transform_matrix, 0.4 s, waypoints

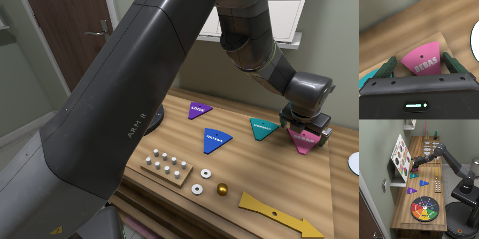R 779 96 27, 47 10 -88, 21 -98 0, 110. Base. Camera 241 -153 444, 30 73 -61, 91 -41 -5
matrix: 0.857 0.209 0.472 0.779 0.184 -0.978 0.098 0.096 0.482 0.003 -0.876 0.027; gripper: 0.110
base: 0.000 0.000 0.000

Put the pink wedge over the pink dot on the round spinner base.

matrix: 0.856 0.209 0.472 0.780 0.184 -0.978 0.098 0.097 0.482 0.003 -0.876 0.027; gripper: 0.086
